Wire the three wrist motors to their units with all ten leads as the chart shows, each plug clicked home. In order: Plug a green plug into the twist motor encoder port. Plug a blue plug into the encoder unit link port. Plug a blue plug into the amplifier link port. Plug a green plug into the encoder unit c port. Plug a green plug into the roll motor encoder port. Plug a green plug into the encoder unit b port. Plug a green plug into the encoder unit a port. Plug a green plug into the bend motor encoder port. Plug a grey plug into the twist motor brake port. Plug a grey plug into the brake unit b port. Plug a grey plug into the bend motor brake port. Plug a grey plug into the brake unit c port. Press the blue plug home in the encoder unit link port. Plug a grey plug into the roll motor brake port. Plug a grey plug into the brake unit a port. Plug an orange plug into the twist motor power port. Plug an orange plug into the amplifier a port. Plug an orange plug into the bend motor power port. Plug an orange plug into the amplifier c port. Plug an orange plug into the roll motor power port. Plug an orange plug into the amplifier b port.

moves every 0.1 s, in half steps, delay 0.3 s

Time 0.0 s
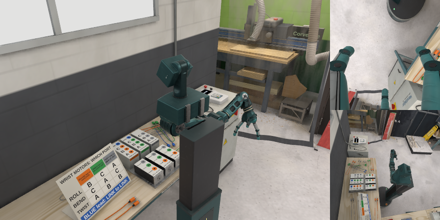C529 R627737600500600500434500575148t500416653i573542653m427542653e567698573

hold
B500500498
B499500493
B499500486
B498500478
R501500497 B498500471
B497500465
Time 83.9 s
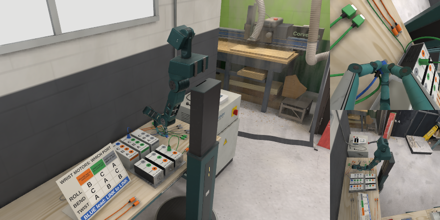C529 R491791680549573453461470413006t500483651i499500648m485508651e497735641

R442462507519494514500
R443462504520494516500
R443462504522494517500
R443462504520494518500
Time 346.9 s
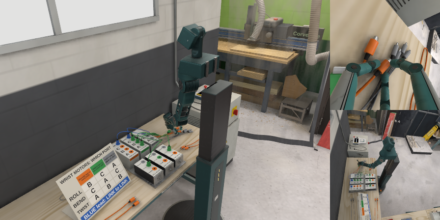C529 R520808717560576523567468433025t500480652i519511652m482511652e519731635

Ri494497497
Rt500508497i497498499m509495496
Rt500506498i500500501m507496497
Rt500505498i502501501m504497498
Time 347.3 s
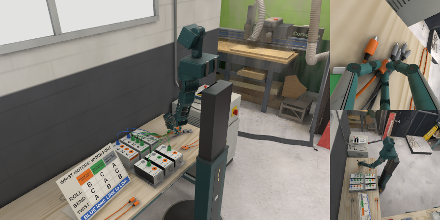C529 R520808717560576524567468433015t500481652i510506648m485509651e519731635

Rt500504498i503502501m504498498
Rm503498499
Rt500503499i502501501m503498499
Rt500504499
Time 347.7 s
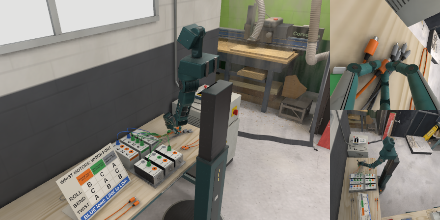C529 R520808717560576524567468433015t500481652i509505649m485509651e519731635

Ri499500500m505497497
Rt500505498
Rm505497498
R500496500t500507497i497498499m507496497
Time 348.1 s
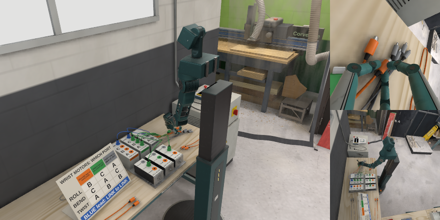C529 R520809717560576523567468433018t500481652i512507650m484509652e519731635

R500492500t500508497i496498498m508495496
R500488500m509495496
R500488500
R499484498i499499500
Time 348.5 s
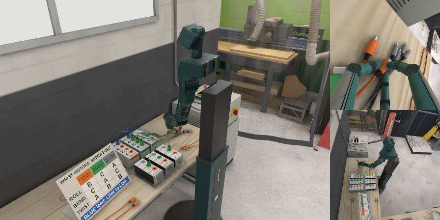C529 R520808717560576524567468433016t500481652i511506649m484509652e519731635

R497478499
R496474500
R494472502t500507497i500501500m508496496
R496472502i501501501m507496497
